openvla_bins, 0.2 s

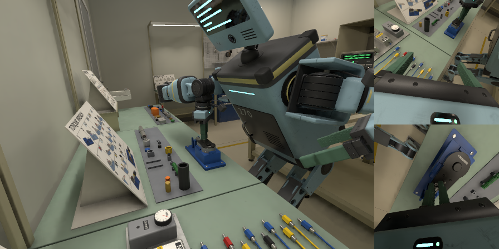R 73 52 811, 5 95 29, -38 29 -88, 11. L 263 52 382, -53 41 74, 72 -23 65, 110. Base. Camera 368, -6 -96 -28

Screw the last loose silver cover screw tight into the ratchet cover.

128 128 128 128 128 128 0 128 128 128 128 128 128 255 128 128 128
